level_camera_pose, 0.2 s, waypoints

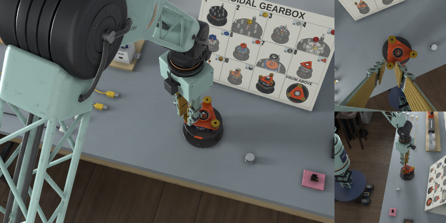R -2 1078 640, 0 100 0, 63 0 -78, 31. Camera 1204, -5 86 51, 100 6 0
R500770410500600500563500422031

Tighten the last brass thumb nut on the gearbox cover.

R500770410500600500577500436013
